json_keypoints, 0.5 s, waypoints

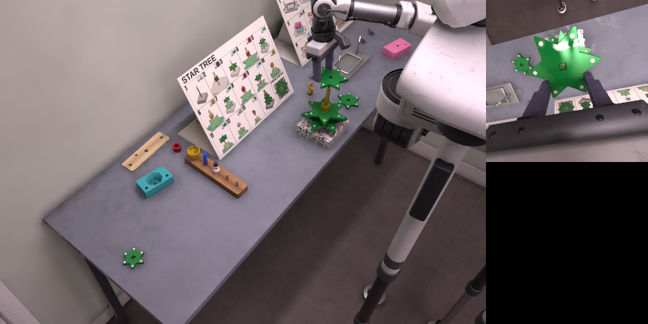R 537 -210 1038, -14 1 -99, 8 100 0, 55. Base. Camera 112 850 1948, 36 -53 -77, -83 -56 -1
{"arm": {"points": [554.1, -211.2, 1157.2, 533.7, -247.2, 1038.4, 540.1, -172.2, 1038.5]}, "base": [0.0, 0.0, 0.000]}

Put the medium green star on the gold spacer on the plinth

{"arm": {"points": [555.0, -211.9, 1128.3, 535.0, -242.9, 1009.5, 540.5, -177.8, 1009.6]}, "base": [0.0, 0.1, 0.000]}
